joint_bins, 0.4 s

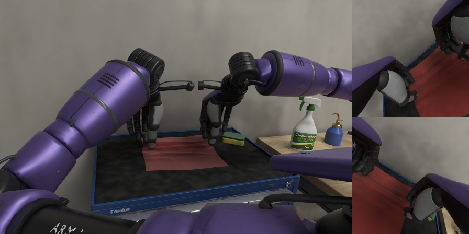R joints 99 1 -85 83 -124 93 -94, 811 135 55, 1 1 -100, 99 -12 1, 34, tips 26 52 218, 36 112 219, 7 112 219, -22 113 213, -48 117 191. L joints 69 49 -45 108 57 -88 37, 819 379 54, 0 -2 -100, -99 12 0, 34, tips 26 -52 218, 37 -112 220, 7 -112 219, -21 -113 213, -48 -117 191. Torso joints 395. Camera 12 541 431, 90 -29 -32, -29 -96 5

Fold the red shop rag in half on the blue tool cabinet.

128 128 129 127 129 127 127 52 128 128 128 128 128 128 128 128 128 128 128 128 128 128 128 128 128 128 127 128 128 128 51 128 128 128 128 128 128 128 128 128 128 128 128 128 128 128 128
